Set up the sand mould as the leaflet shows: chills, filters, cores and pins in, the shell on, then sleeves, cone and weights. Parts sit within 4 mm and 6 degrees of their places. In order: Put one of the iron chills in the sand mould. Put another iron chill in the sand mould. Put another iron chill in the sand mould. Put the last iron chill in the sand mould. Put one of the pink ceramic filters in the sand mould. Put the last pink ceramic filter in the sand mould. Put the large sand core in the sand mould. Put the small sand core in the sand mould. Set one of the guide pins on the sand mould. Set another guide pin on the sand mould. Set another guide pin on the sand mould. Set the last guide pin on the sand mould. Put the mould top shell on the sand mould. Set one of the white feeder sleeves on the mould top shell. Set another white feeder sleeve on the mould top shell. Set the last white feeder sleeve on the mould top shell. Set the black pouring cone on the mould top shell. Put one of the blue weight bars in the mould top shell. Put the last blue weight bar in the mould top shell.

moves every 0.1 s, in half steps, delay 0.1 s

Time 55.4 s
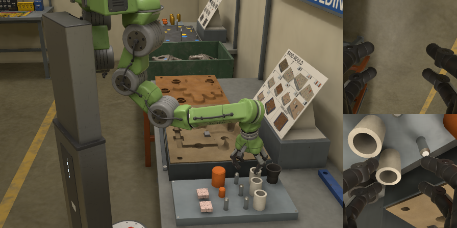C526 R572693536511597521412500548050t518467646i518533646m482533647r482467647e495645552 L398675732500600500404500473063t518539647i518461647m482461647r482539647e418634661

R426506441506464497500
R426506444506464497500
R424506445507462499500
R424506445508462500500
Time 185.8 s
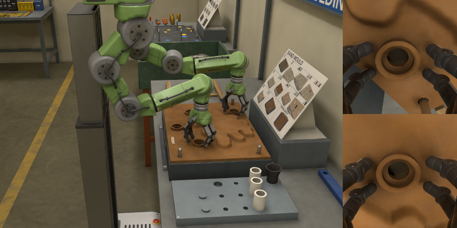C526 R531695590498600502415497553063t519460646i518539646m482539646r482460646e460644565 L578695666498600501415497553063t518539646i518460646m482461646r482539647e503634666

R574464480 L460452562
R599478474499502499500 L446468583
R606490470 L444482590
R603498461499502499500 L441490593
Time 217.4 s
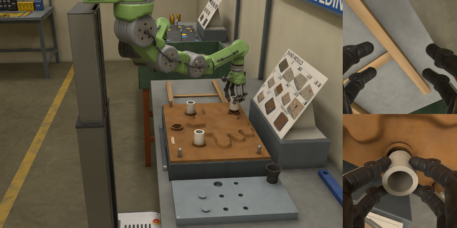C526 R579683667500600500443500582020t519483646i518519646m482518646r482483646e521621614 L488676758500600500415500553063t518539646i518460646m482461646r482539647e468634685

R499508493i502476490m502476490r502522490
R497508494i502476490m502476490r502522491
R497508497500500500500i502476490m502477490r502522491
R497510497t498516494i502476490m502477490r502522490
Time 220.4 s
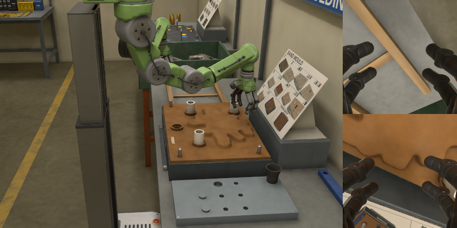C526 R584679632500600501443499582060t518462647i518538647m482538646r482462647e518630596 L488676757500600500415500553063t518539646i518460646m482461646r482539647e468634686

R517508386
R517508386
R517506386
R517508386
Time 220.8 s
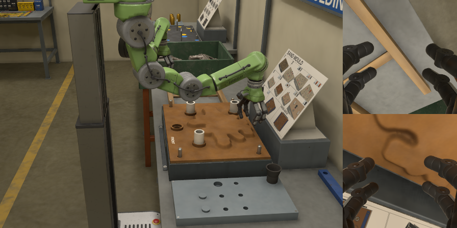C526 R588681609499600501443499582060t518462647i518538647m482538646r482462647e517634585 L488676757500600500415500553063t518539646i518460646m482461646r482539647e468634686

R517508389
R517508389
R517508389
R517508389
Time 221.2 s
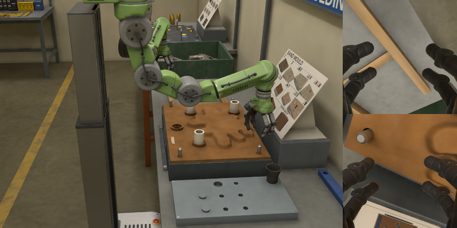C526 R592683585499600501443499582060t518462647i518538647m482538646r482462647e517635576 L488676757500600500415500553063t518539646i518460646m482461646r482539647e468634686

R517506389
R517508389
R515510390499502499500
R514514394
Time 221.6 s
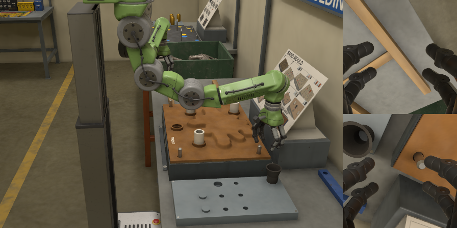C526 R596685562499600501443499582060t518462647i518538647m482538646r482462647e520634567 L488676757500600500415500553063t518539646i518460646m482461646r482539647e468634686

R512520410
R510530431
R506536462
R502534485
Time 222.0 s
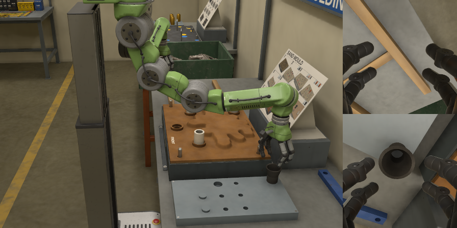C526 R598690545499600501444499583060t518462647i518538647m482538646r482462647e523632559 L488676757500600500415500553063t518539646i518460646m482461646r482539647e468634686

R499522499
hold
hold
hold
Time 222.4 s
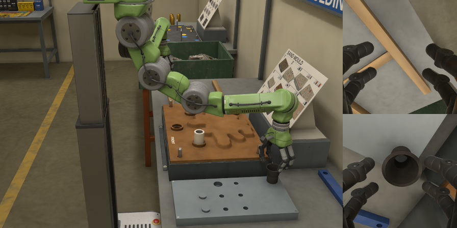C526 R599694544499600500444499583060t518462647i518538647m482538646r482462647e523633558 L488676757500600500415500553063t518539646i518460646m482461646r482539647e468634686

hold
hold
R497500500
R499500501
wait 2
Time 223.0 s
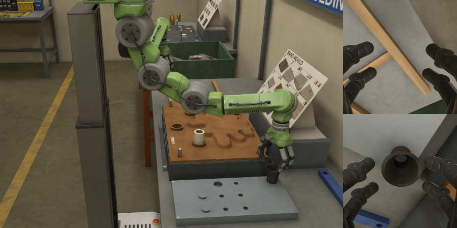C526 R599694545499600500444500583060t518462647i518538647m482538646r482462647e523634558 L488676757500600500415500553063t518539646i518460646m482461646r482539647e468634686

hold
R496502501499498499500
R496508504
R496520504
R499528501
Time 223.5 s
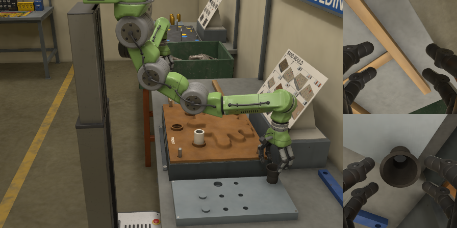C526 R599695545500600500443500582060t518462647i518538647m482538646r482462647e523634559 L488676757500600500415500553063t518539646i518460646m482461646r482539647e468634686

R497528500
R499522499
R499512499
hold
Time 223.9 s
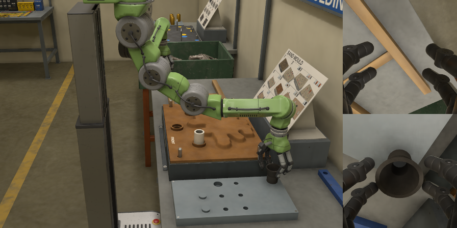C526 R599701545500600500443500582060t518462647i518538647m482538646r482462647e523635559 L488676757500600500415500553063t518539646i518460646m482461646r482539647e468634686

hold
Rt500503500i500497500m500497500r500503500
Rt500509500i500492500m500492500r500508500
Rt500512500i500488500m500488500r500512500
Rt500512500i500488500m500488500r500512500
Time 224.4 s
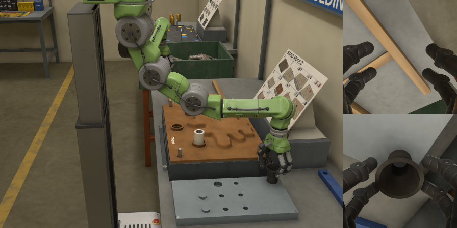C526 R599701545500600500443500582050t518468647i518533647m482533647r482467647e523635559 L488676757500600500415500553063t518539646i518460646m482461646r482539647e468634686

Rt500505499i500493499m500493499r500507499
Rt500516494i500477492m500477492r500523492
Rt500529487i500460480m500460480r500539480
Rt500533483i500455474m500454474r500545474
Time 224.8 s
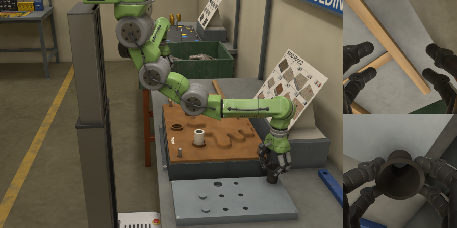C526 R599701545500600500443500582032t519476646i518524646m482525646r482475646e523636559 L488676757500600500415500553063t518539646i518460646m482461646r482539647e468634686

Ri500457475m500456475
Rt499530485i500458477m500458477r500543477
Rt499529486r500542477
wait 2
R497468500t499531484i500456474m500455474r500545474
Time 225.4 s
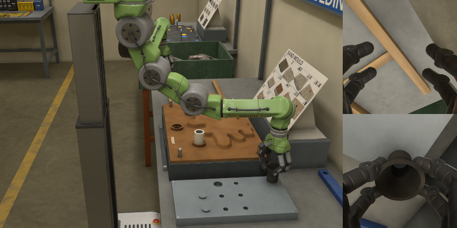C526 R599701545500600500443500582030t519478645i518523645m482523645r482477645e523636559 L488676757500600500415500553063t518539646i518460646m482461646r482539647e468634686

R497434500i500455473m500455473r500545473
R496408504
R484404512
R459424535
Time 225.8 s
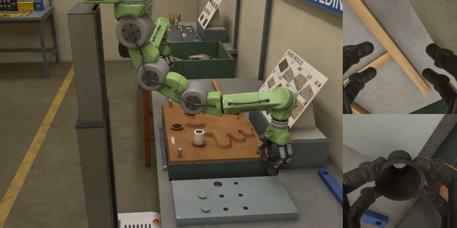C526 R598690546501600499443501582029t519478645i518523645m482523645r482477645e522634559 L488676757500600500415500553063t518539646i518460646m482461646r482539647e468634686

R431452558
R417472572
R414478575
R414480575
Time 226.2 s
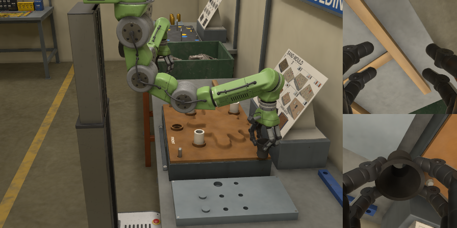C526 R587679556501600499443501582029t519478645i518523645m482523645r482477645e511635564 L488676757500600500415500553063t518539646i518460646m482461646r482539647e468634686

R415480573
R417482572
R414482572
R414480572
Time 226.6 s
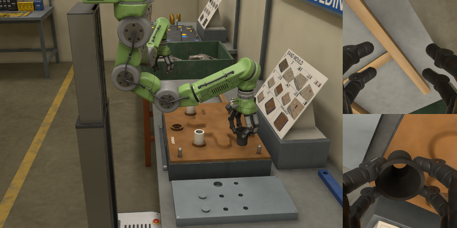C526 R567674573501600499443502582029t519478645i518523645m482523645r482477645e492637570 L488676757500600500415500553063t518539646i518460646m482461646r482539647e468634686

R414480572
R415480573
R415480573
R414480572
